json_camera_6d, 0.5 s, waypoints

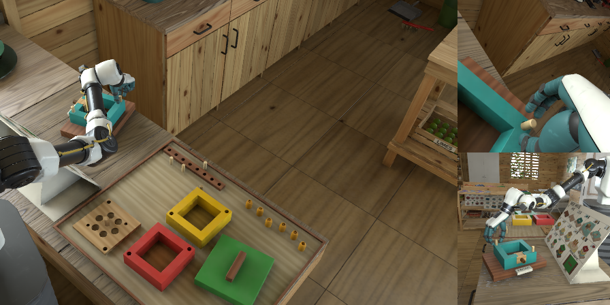R -412 -211 1785, -10 68 72, 19 -70 69, 28, tips 15 25 124, 24 69 125, 6 69 125, -10 40 64, -21 39 58. Base. Camera 1288, 10 -69 -72
{"arm": {"position": [-0.412, -0.211, 1.785], "rotation": [-0.977, -0.202, 0.062, 0.189, -0.701, 0.688], "gripper": 0.028, "thumb": [0.015, 0.025, 0.124], "index": [0.024, 0.069, 0.125], "middle": [0.006, 0.069, 0.125], "ring": [-0.010, 0.040, 0.064], "little": [-0.021, 0.039, 0.058]}, "base": [0.000, 0.000, 0.000]}

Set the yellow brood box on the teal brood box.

{"arm": {"position": [-0.407, -0.242, 1.751], "rotation": [-0.977, -0.202, 0.062, 0.189, -0.702, 0.687], "gripper": 0.028, "thumb": [0.015, 0.024, 0.125], "index": [0.024, 0.069, 0.125], "middle": [0.006, 0.068, 0.125], "ring": [-0.010, 0.040, 0.066], "little": [-0.022, 0.039, 0.059]}, "base": [0.000, 0.000, 0.001]}
